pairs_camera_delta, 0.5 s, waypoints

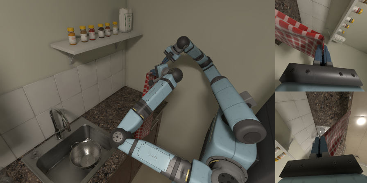R 186 -207 1002, -51 52 69, 67 74 -6, 3. L 98 -120 876, -52 -23 82, -22 -90 -39, 3. Camera 1921, 6 -84 -54

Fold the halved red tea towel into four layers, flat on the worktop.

R: position x=+17 y=+72 z=+31 rotation rx=-8.3 ry=+6.3 rz=-11.3 grip=-2 | L: position x=+21 y=+74 z=+33 rotation rx=-2.0 ry=+1.3 rz=-2.1 grip=-3
